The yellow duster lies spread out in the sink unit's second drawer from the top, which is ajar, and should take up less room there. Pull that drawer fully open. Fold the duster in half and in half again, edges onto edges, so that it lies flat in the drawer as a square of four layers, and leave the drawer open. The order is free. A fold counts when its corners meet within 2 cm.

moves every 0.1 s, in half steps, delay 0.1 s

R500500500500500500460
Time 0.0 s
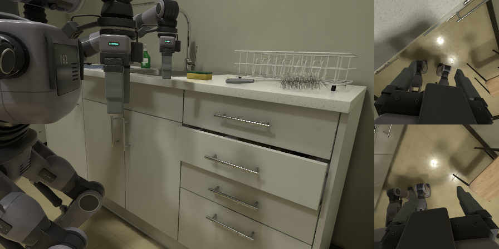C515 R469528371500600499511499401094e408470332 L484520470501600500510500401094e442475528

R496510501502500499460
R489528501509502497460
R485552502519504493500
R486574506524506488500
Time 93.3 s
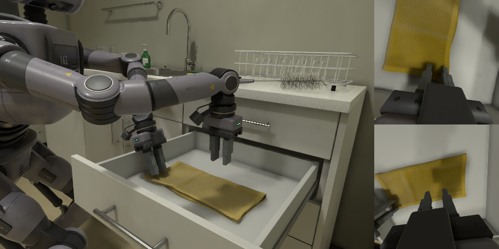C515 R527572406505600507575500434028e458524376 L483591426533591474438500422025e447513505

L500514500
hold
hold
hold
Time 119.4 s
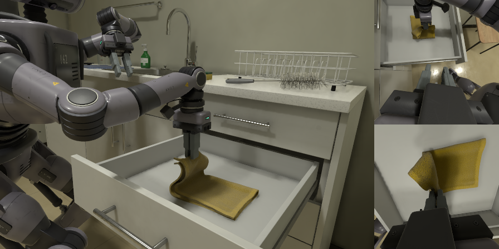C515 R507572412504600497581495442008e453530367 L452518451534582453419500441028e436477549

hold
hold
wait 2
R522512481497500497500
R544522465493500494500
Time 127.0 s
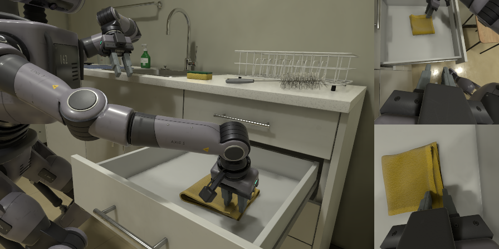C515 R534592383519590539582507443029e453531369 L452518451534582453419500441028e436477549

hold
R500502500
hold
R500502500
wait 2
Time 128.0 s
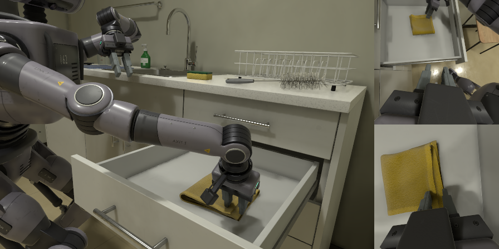C515 R534593384515590542583512445028e458525376 L452518451534582453419500441028e436477549

R493504502
R498504499500500500500
R500502500
hold
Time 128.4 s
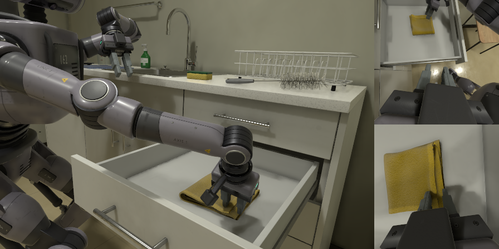C515 R533593384514590542583512446028e457526376 L452518451534582453419500441028e436477549

hold
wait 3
R502502501505500497500e504494507
R502504501507500496500e507490512
hold
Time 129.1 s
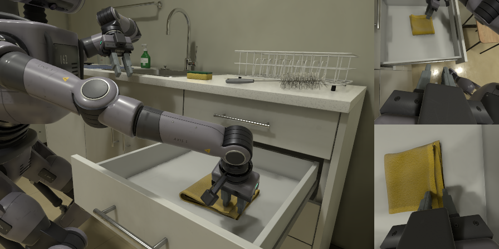C515 R534593384515589544583512446028e458525377 L452518451534582453419500441028e436477549

R501504498502500499500
hold
R500502500500500500500
hold
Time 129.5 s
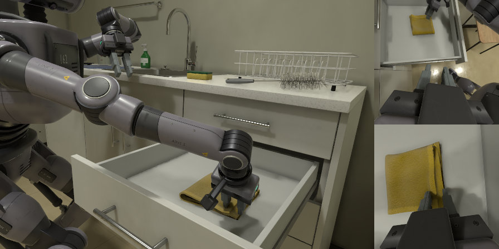C515 R534594384516588545583512446028e458525377 L452518451534582453419500441028e436477549

hold
R500502500500500500490
R500502500500500500490
R500502500500500500490
hold
R500502500500500500494
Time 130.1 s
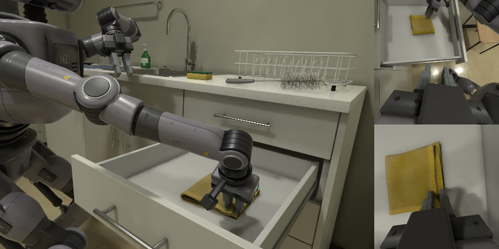C515 R534594384516588545583512446019e458525377 L452518451534582453419500441028e436477549

hold
hold
hold
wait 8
R502488499498500499500e487518473
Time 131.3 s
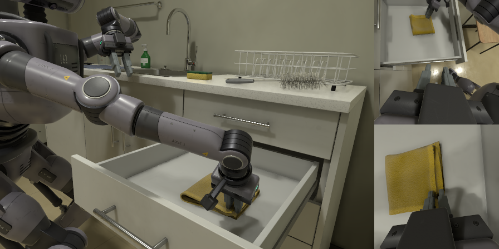C515 R534594384516588545583512446013e458525377 L452518451534582453419500441028e436477549

R504474499496502499500
R504470501490504497500
R503472505488506497500
R501484504492504498500
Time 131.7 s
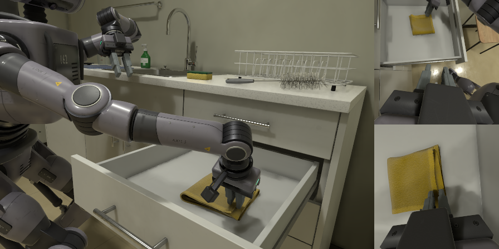C515 R535589384518590540582508444013e453530368 L452518451534582453419500441028e436477549

hold
R500500500
hold
R499498502498500499516
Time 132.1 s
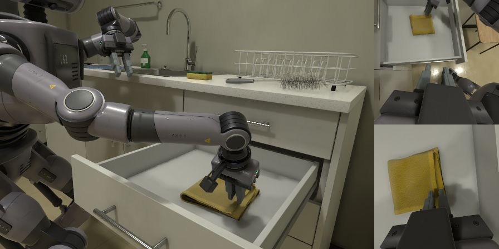C515 R535587385520590538582506443013e453530367 L452518451534582453419500441028e436477549

R495490509489502501500
R492482519481502501500
R490472528473502500500
R488468534468504503500
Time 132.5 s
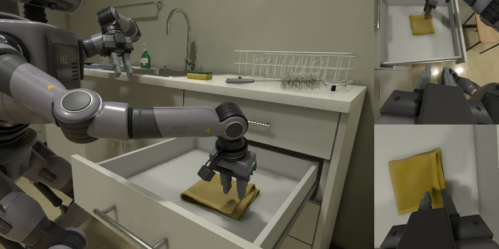C515 R533584388519595526581500441029e452531366 L452518451534582453419500441028e436477549

R487464536466504502500
R488466534468504503500
R491474524475502501500
R493482517483502501500
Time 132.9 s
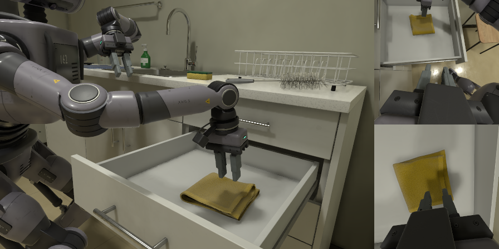C515 R531577395518598504580488441029e454528369 L452518451534582453419500441028e436477549

hold
hold
R500500500500500500500
R500500500
R502504501502500501500
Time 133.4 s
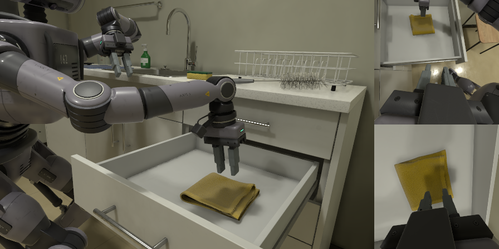C515 R531576396518598500579486441029e455527370 L452518451534582453419500441028e436477549

R513526498514498502500
R524550497527496502500
R528562496530494503500
R525558499527496502500
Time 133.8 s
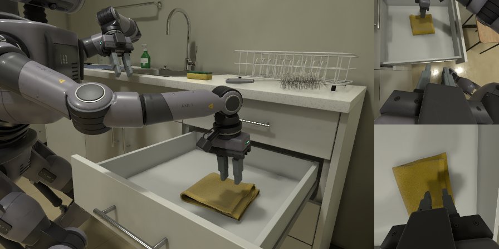C515 R535586395515597518581498442029e456529374 L452518451534582453419500441028e436477549

R516546501515498498500
R506536500
R501520498500500500500
R500510500
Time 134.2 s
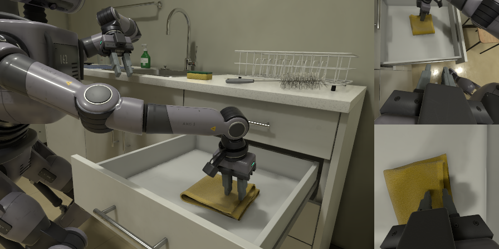C515 R537593395516596522581500442029e457530379 L452518451534582453419500441028e436477549

R500504500
R500504500
R500504500
R500504500
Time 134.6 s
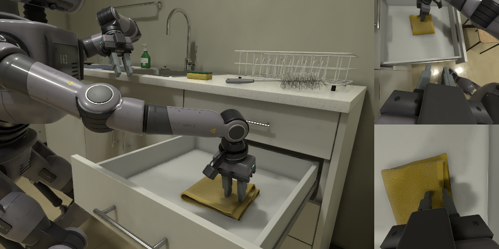C515 R537593395516596522581500442029e457530379 L452518451534582453419500441028e436477549

R500504500
R500504500
hold
R500504500
hold
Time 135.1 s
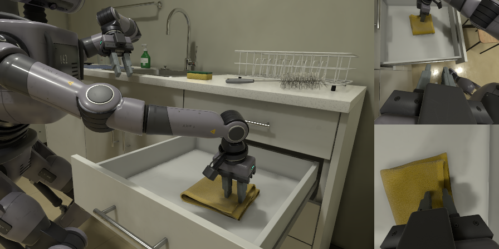C515 R537594395516596522581500442029e457530380 L452518451534582453419500441028e436477549

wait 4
R500504500
hold
hold
R500504500
hold
hold
R500504500500500500490
R500504500500500500490
R500504500500500500490
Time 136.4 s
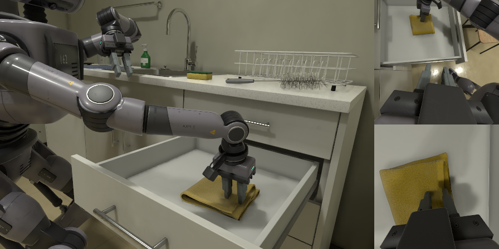C515 R537594395516596522581500442019e457530380 L452518451534582453419500441028e436477549

R500504500500500500491
R500504500500500500491
R500504500500500500491
R500504500500500500494
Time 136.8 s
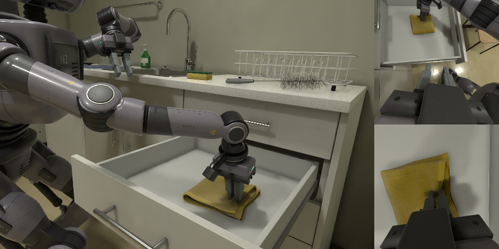C515 R537594395516596522581500442011e457530380 L452518451534582453419500441028e436477549

R500504500500500500495
R500504500500500500495
hold
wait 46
R498500499
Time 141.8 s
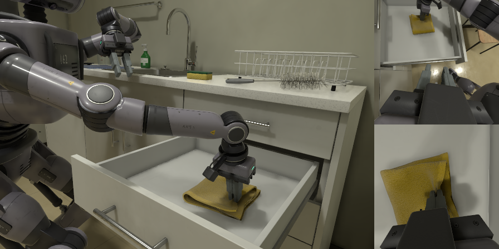C515 R537594395516596522581500442005e457530380 L452518451534582453419500441028e436477549

R493478504
R483456508
R478444512
R475448514
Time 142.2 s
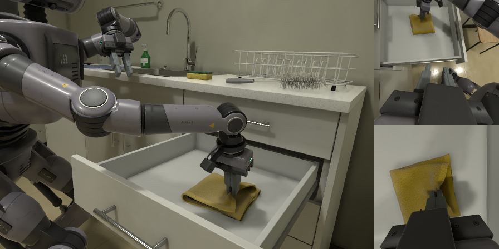C515 R533585398516596522581500442005e455531373 L452518451534582453419500441028e436477549

R485468510
R493490504
hold
R500500500
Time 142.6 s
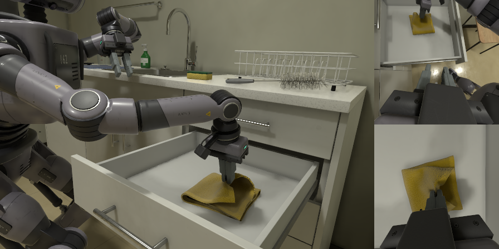C515 R532582398516596522581500442005e454531370 L452518451534582453419500441028e436477549

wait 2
R502500501
hold
R502498501
hold
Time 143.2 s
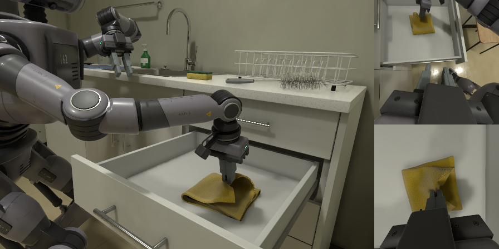C515 R532582399516596522581500442005e454531370 L452518451534582453419500441028e436477549

R500500500
hold
R502506499495502494500
R505512497486506485500
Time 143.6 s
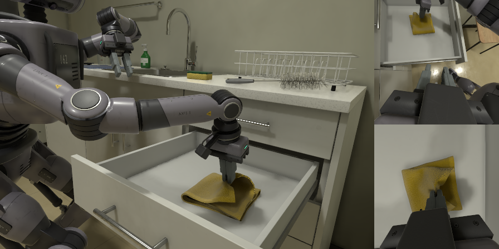C515 R532583398518596521581498441005e454532370 L452518451534582453419500441028e436477549

R507518496478510481500
R509518498477510479500
R507518498478508477500
R507518498479508479500
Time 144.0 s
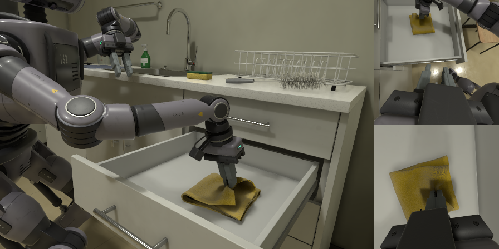C515 R534586398533594504575476439005e451535367 L452518451534582453419500441028e436477549

R504514499484506485500
hold
R500500500499500498500
hold
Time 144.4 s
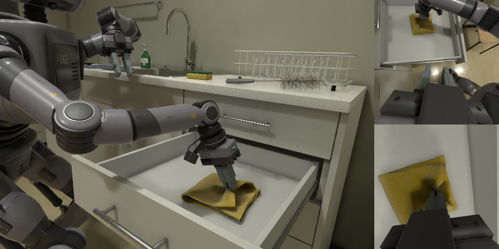C515 R534588398539592496572467439004e450537367 L452518451534582453419500441028e436477549

R500500500
hold
hold
R499502498
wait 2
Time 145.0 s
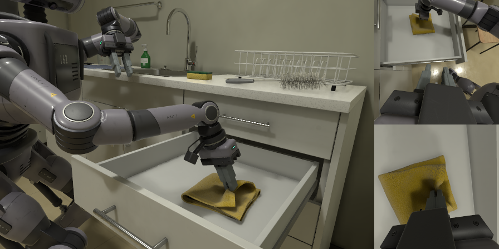C515 R534588397539592496572467439004e450537367 L452518451534582453419500441028e436477549

hold
R500500500500500500524
hold
hold
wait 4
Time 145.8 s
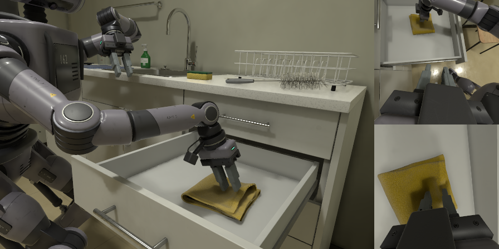C515 R534588397539592496572467439028e450537367 L452518451534582453419500441028e436477549

hold
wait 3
R501484498
R501464496501500502500
R501454498508498507500
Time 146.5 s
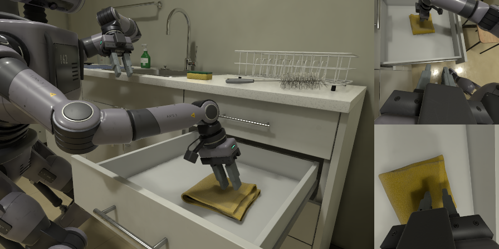C515 R534585397539592497572467439028e450536366 L452518451534582453419500441028e436477549

R498456499517494513500
R496460499522492517500
R496466501520492516500
R498480501514496510500
